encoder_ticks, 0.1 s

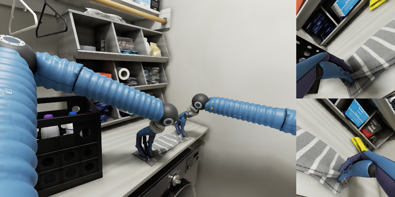R joints 94 30 -90 87 -101 61 -154, 837 -30 23, -5 -4 -100, 82 57 -6, 3, tips 14 29 144, 24 47 142, 6 47 143, -10 44 139. L joints 123 35 -123 120 81 -89 132, 625 166 23, -4 -4 -100, -61 -79 6, 3, tips 14 -29 144, 23 -45 143, 5 -48 142, -10 -42 138. Torso joints 460. Camera 26 175 432, 97 1 -24, 2 -100 5
3115,2388,1027,3040,896,2747,298,3,14,29,144,24,47,142,6,47,143,-10,44,139,3450,2449,649,3414,2974,1039,3544,3,14,-29,144,23,-45,143,5,-48,142,-10,-42,138,460

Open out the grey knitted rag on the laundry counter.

3120,2389,1031,3041,899,2750,297,0,18,71,136,18,26,131,5,35,136,-10,42,138,3459,2450,653,3414,2979,1031,3540,0,18,-71,136,17,-24,131,5,-36,136,-10,-42,138,460
